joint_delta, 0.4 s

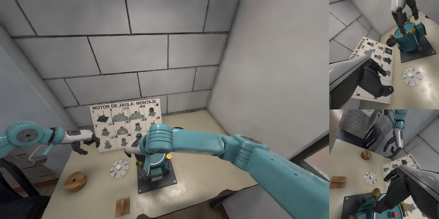R joints 62 11 -76 112 42 -76 34, 359 99 981, -1 0 -100, 52 86 0, 52, tips 15 0 125, 16 92 126, 6 43 75. L joints 34 77 -41 113 87 -50 -20, 426 323 972, 0 0 -100, -69 73 0, 21, tips 15 -22 125, 15 -71 125, 6 -44 74. Torso joints 363. Base. Camera 135 -3 1430, 77 -3 -63, -4 -100 0

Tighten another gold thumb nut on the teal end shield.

R478498486499451495539474t500518500i500481500m500499500 L500500500500500500500501t500501500i499500501m500500500 B500500500
